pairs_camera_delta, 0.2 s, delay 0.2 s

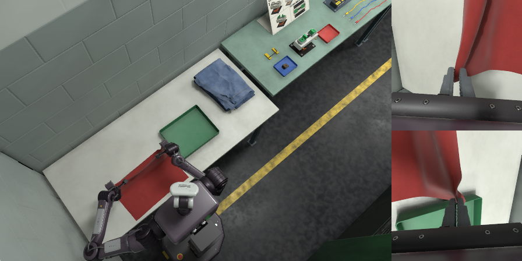R -209 111 2163, -32 -1 95, -57 -80 -20, 2. L -527 359 2066, -31 -2 95, 57 80 20, 9. Base. Camera 2206, 1 -36 -93

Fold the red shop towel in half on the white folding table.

R: position x=+4 y=+3 z=-5 grip=+3 | L: position x=+6 y=+4 z=-7 grip=-3 | base forward=+0 left=+0 turn_left=+0.0
